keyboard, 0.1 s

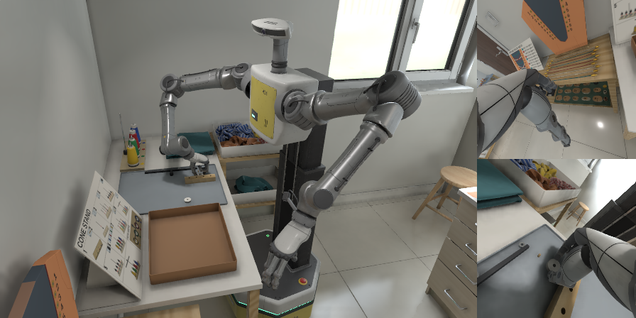R -183 928 1500, -3 100 6, 89 0 45, 13, tips 15 30 134, 17 72 135, 7 47 77, -11 44 68. L 133 735 686, 0 100 0, 67 0 74, 104, tips 9 10 133, 25 -112 135, 6 -113 135, -11 -113 131. Base. Camera 948, 1 49 87, 100 -2 0

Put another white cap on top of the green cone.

R> x13 middle 0 0 -2
